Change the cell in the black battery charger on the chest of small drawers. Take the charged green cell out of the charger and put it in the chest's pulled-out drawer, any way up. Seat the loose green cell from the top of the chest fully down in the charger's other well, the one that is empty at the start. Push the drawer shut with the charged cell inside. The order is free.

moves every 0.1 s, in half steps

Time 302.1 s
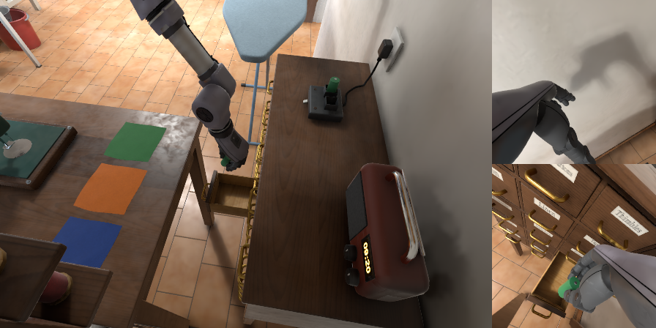C555 R490659367466594508591535479017t516531624i522564626m505562625r488556622l470557610e448538395 L584555541500600500401500516096t515512623i526395624m505394625r484394622l460398603e483529555

R500532500e496534499 L500530500e500534502
R500540500e500540498 L500540500e500540500
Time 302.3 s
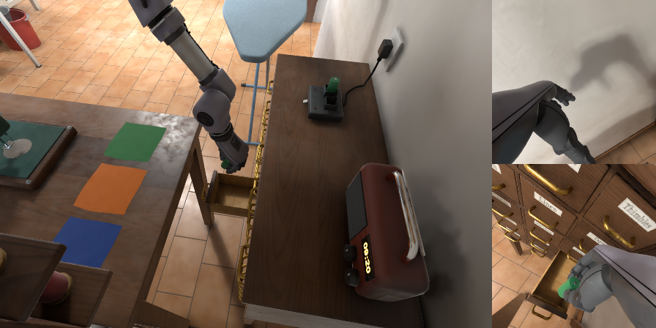C555 R489663368466594508591535478017t517531624i522564626m505562625r488556622l470557610e448542395 L584559541500600500401500516096t515512623i526395624m505394625r484394622l460398603e483532555

R500548498t503530487e512542498 L500550500e498544498
R500552498e517542496 L500552500e497544495
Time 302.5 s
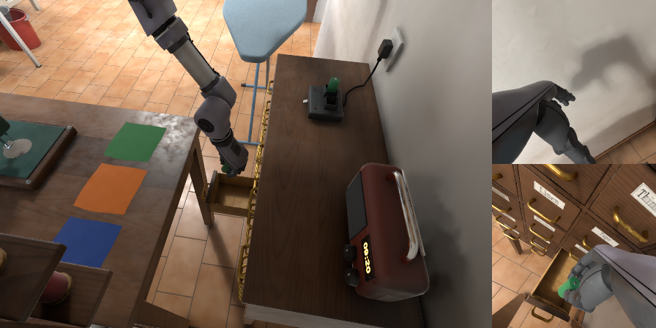C555 R489669367466594508591535478017t516531624i522564626m505562625r488556622l470557610e449546395 L584564541500600500401500516096t515512623i526395624m505394625r484394622l460398603e483537555

R500548500e512542498 L500548500e498544498
R500544500e504542499 L500544500e498542498
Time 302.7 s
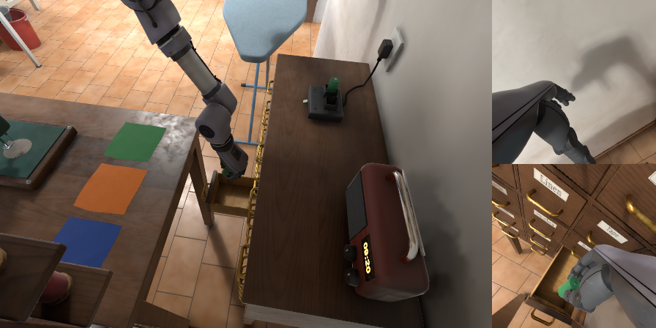C555 R490674367466594508591535479017t516531624i522564626m505562625r488556622l470557610e451551395 L584569541500600500401500516096t515512623i526395624m505394625r484394622l460398603e483542555

R500540500e496542499 L500540500e500542500
R500538500e494542499 L500538500e500540500
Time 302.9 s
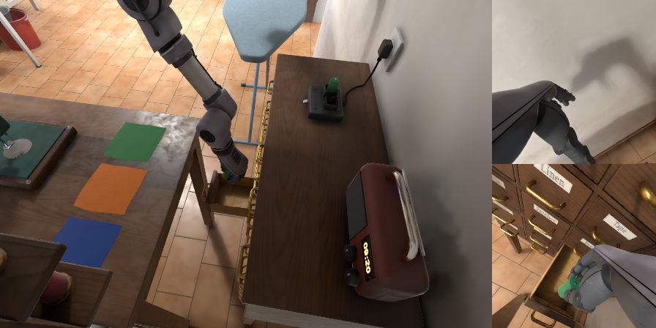C555 R489678367466594508591535478017t516531624i522564626m505562625r488556622l470557610e451555395 L584574541500600500401500516096t515512623i526395624m505394625r484394622l460398603e483546555

R500542500e500542498 L500542500e500542500
R500540500e498542500 L500540500e500542500
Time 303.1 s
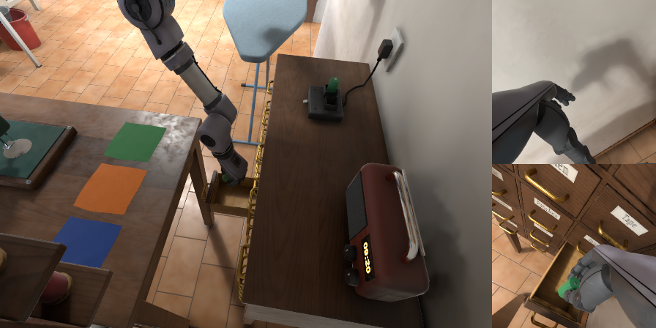C555 R489683367466594508591535479017t516531624i522564626m505562625r488556622l470557610e451560395 L584578541500600500401500516096t515512623i526395624m505394625r484394622l460398603e483551555

R500540500e498542500 L500540500e500542500
R498542500e500542498 L500542500e500542500
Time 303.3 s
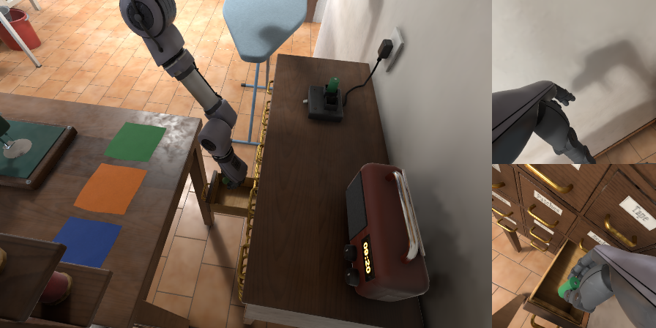C555 R489687367466594508591535479017t516531624i522564626m505562625r488556622l470557610e450564395 L584583541500600500401500516096t515512623i526395624m505394625r484394622l460398603e483555555

R500542500e502540498 L500542500e500542500
R502540498e500540498 L500540500e500540500
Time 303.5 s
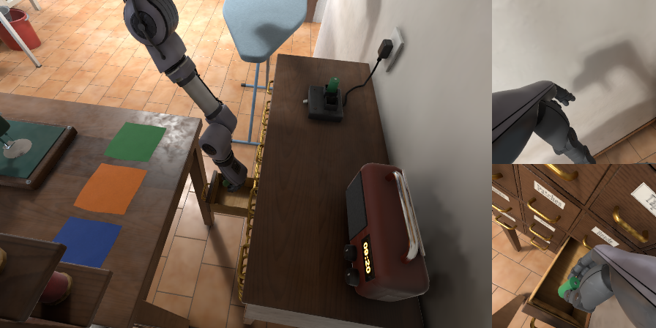C555 R489692367466594508591535479017t516531624i522564626m505562625r488556622l470557610e451569395 L584587541500600500401500516096t515512623i526395624m505394625r484394622l460398603e483560555

R500538500e496540499 L500538500e500540500
R500540500e496540499 L500540500e500540500
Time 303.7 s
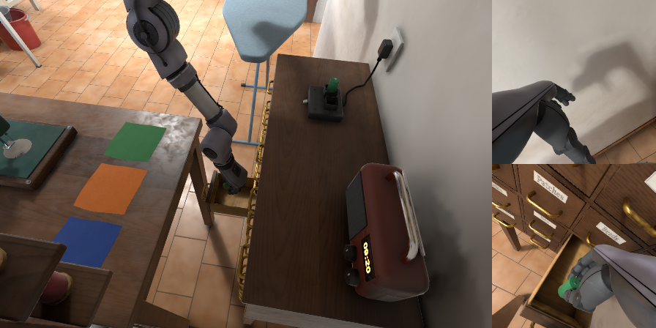C555 R489696367466594508591535478017t516531624i522564626m505562625r488556622l470557610e451573395 L584591541500600500401500516096t515512623i526395624m505394625r484394622l460398603e483564555

R498542500e498542500 L500542500e500542500
R502542500e498542500 L500542500e500542500
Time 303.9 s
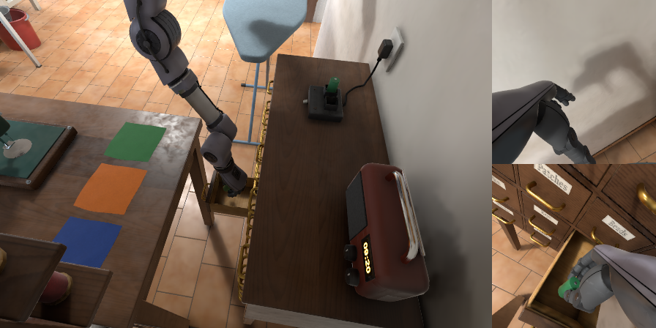C555 R489701367466594508591535478017t516531624i522564626m505562625r488556622l470557610e451578395 L584596541500600500401500516096t515512623i526395624m505394625r484394622l460398603e483569555

R500536500e492542501 L500536500e502540502
R500530500t503530488e480540501 L500530500e503538505
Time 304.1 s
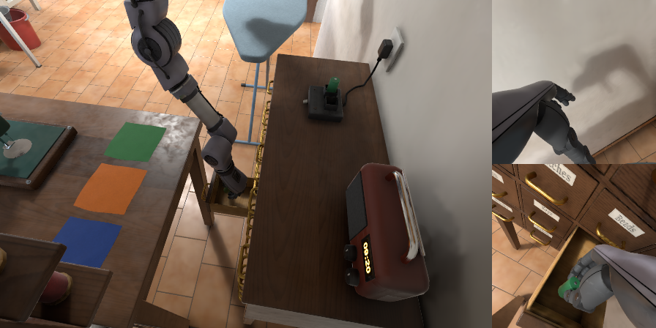C555 R489704367466594508591535478017t516531624i522564626m505562625r488556622l470557610e450582395 L584600541500600500401500516096t515512623i526395624m505394625r484394622l460398603e483573555

R500520500e480532501 L500522500e503530505
R500510500e490514499
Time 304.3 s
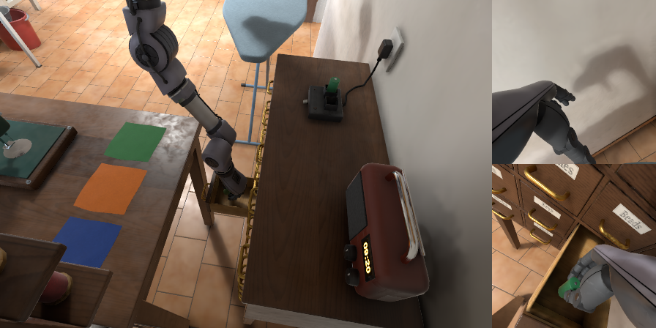C555 R489706367466594508591535478017t515531624i522563626m505562625r488556622l470557610e447586395 L584602541500600500401500516096t515512623i526395624m505394625r484394622l460398603e483577555

hold
hold
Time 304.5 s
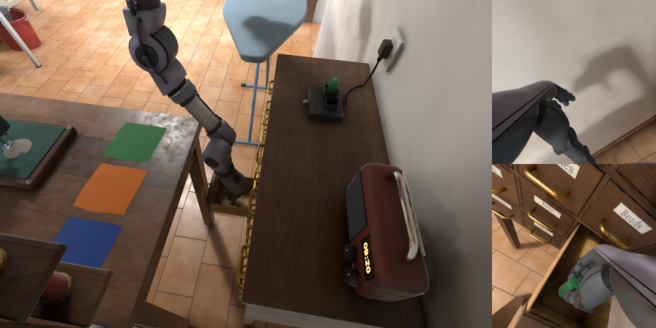C555 R489706367466594508591535479017t515531624i522563626m505562625r488556622l470557610e447586395 L584602541500600500401500516096t515512623i526395624m505394625r484394622l460398603e483577556

hold
R500500500
hold
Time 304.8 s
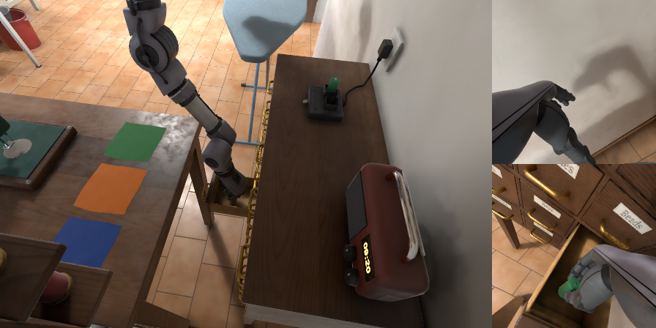C555 R489706367466594508591535478017t515531624i522563626m505562625r488556622l470557610e447586395 L584602541500600500401500516096t515512623i526395624m505394625r484394622l460398603e483577556

R500504500
R500510502
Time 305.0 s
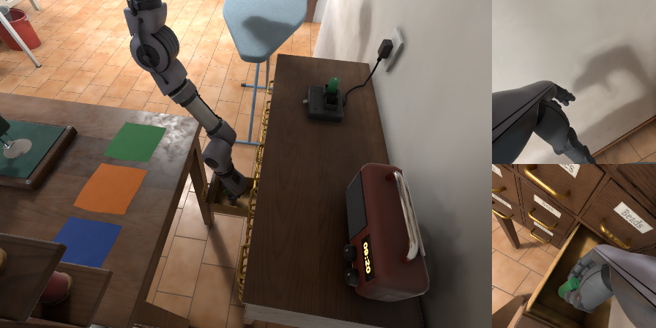C555 R489707367466594508591535479017t515531624i522563626m505562625r488556622l470557610e448586395 L584602541500600500401500516096t515512623i526395624m505394625r484394622l460398603e483577555

R500512502
R500510502t503525491i499483494m500491496
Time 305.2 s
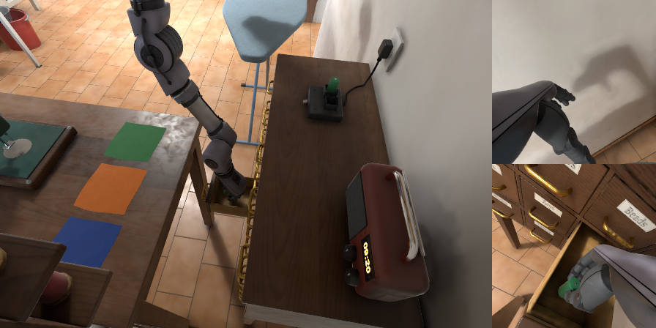C555 R489708368466594508591535479017t515531624i522563626m505562625r488556622l470557610e450586395 L584602541500600500401500516096t515512623i526395624m505394625r484394622l460398603e483577555

R500506500t501510497i499493498m500497498
Rt500499500i500501500m500501500
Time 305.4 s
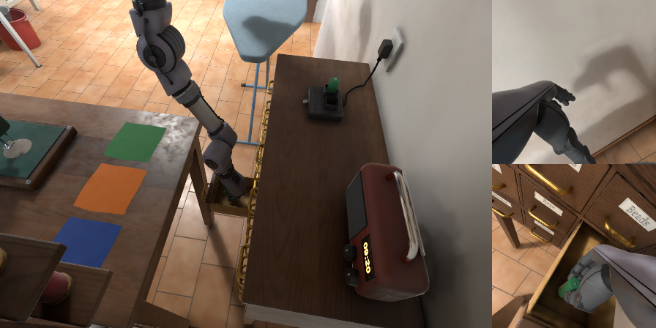C555 R489709368466594508591535478018t514530624i522564626m505563625r488556622l470557610e452586395 L584602541500600500401500516096t515512623i526395624m505394625r484394622l460398603e483577555

Rr500501500l500501500
Ri500501500r500502500l500502500
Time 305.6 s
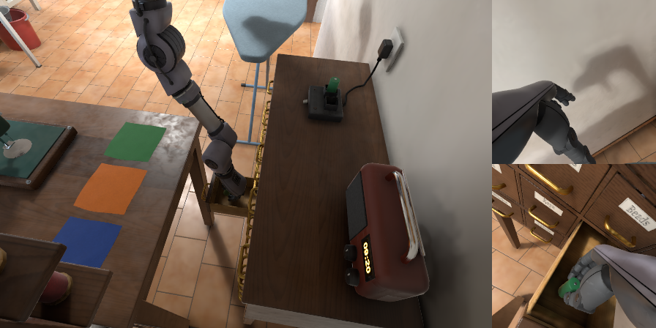C555 R489709368466594508591535478021t514528624i522565626m505564626r488556622l470557610e452586395 L584602541500600500401500516096t515512623i526395624m505394625r484394622l460398603e483577555

Rt500500499m500501500r500502500
Rt500498500i500502500m500503500r500503500l499503500
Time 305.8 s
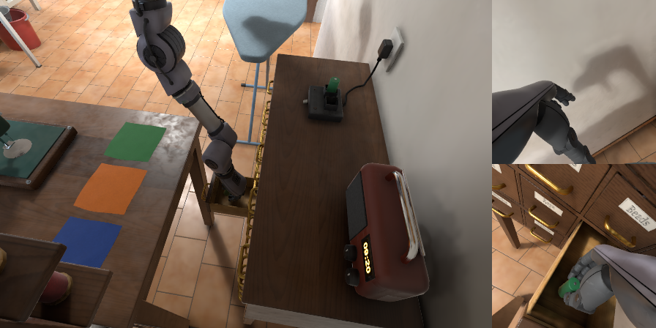C555 R489709368466594508591535478022t514528624i522566626m505564626r488558622l470558610e452586395 L584602541500600500401500516096t515512623i526395624m505394625r484394622l460398603e483577555

Rt500494500i501506500m500506500r499508500l499506500
Rt501492500i501508499m500508499r499511500l498508500
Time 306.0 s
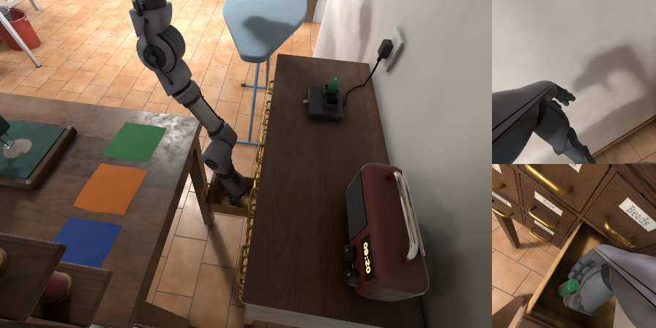C555 R489709368466594508591535478029t514525624i522569626m505568626r488563622l469562610e452586395 L584602541500600500401500516096t515512623i526395624m505394625r484394622l460398603e483577555

Rt501495500i500504499m500505499r499511500l498512500
Rt501499500m500502500l498507500
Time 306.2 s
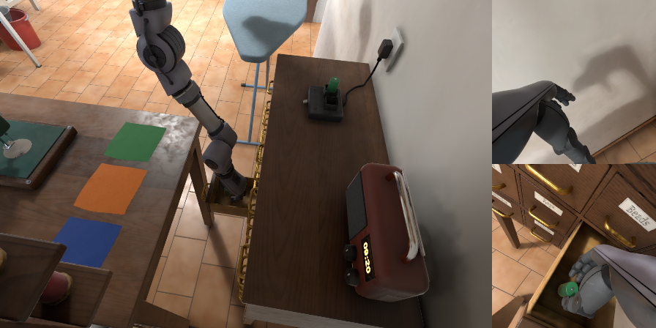C555 R489709368466594508591535478036t515521624i523572625m505572625r487570622l467569610e452586395 L584602541500600500401500516096t515512623i526395624m505394625r484394622l460398603e483577555

Rt500501500i500499500l499505500
Rt500499500i500501500m500501500r500503500l499504500
